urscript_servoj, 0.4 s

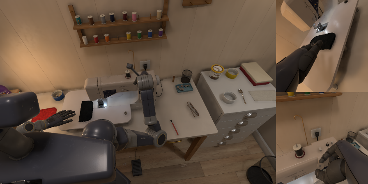R joints 71 57 -32 112 55 -101 55, 461 -386 1088, 37 44 -82, 75 -66 -2, 7, tips 15 31 124, 15 62 125, 6 44 68, -10 42 60, -21 40 54. L joints 34 -11 -25 128 30 -87 -49, 364 123 842, 15 -7 -99, -70 70 -15, 29, tips 56 -104 74, 27 -144 97, 4 -153 101, -18 -145 98, -40 -123 85. Torso joints 544. Base. Camera -173 -343 1749, 64 -5 -77, -12 -99 -4
servoj([1.2419, 1.0025, -0.5616, 1.9512, 0.9595, -1.7699, 0.9680]) # right
rq_move(236) # right
set_thumb([0.015, 0.031, 0.124]) # right
set_index([0.015, 0.062, 0.125]) # right
set_middle([0.006, 0.044, 0.068]) # right
set_ring([-0.010, 0.042, 0.060]) # right
set_little([-0.021, 0.040, 0.054]) # right
servoj([0.5958, -0.1971, -0.4430, 2.2338, 0.5199, -1.5104, -0.8621]) # left
rq_move(177) # left
set_thumb([0.056, -0.104, 0.074]) # left
set_index([0.027, -0.144, 0.097]) # left
set_middle([0.004, -0.153, 0.101]) # left
set_ring([-0.018, -0.145, 0.098]) # left
set_little([-0.040, -0.123, 0.085]) # left
set_torso([0.544])
set_base([0.000, 0.000, 0.0000])

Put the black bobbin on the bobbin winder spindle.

servoj([1.2148, 1.0992, -0.5425, 1.7072, 1.0028, -1.6796, 0.8155]) # right
rq_move(255) # right
set_thumb([0.015, 0.034, 0.123]) # right
set_index([0.016, 0.058, 0.124]) # right
set_middle([0.006, 0.044, 0.067]) # right
set_ring([-0.010, 0.042, 0.059]) # right
servoj([0.5960, -0.1964, -0.4427, 2.2344, 0.5202, -1.5116, -0.8619]) # left
set_index([0.027, -0.143, 0.098]) # left
set_little([-0.040, -0.122, 0.085]) # left
set_base([0.000, 0.000, -0.0006])
